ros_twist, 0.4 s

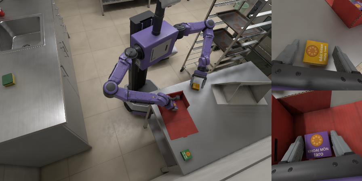R 482 -127 826, 24 62 -75, 93 -37 -1, 68. L 471 154 831, 48 -67 -57, -81 -58 0, 84. Base. Camera 660 -674 1802, -40 34 -85, 60 80 3

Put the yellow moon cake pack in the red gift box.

right_twist: {linear: {x: 0.000, y: 0.000, z: 0.000}, angular: {x: 0.01, y: 0.00, z: 0.00}}
right_gripper: {position: 0.068}
left_twist: {linear: {x: 0.002, y: -0.003, z: -0.008}, angular: {x: 0.00, y: 0.00, z: 0.00}}
left_gripper: {position: 0.084}
cmd_vel: {linear: {x: 0.000, y: 0.000}, angular: {z: 0.000}}
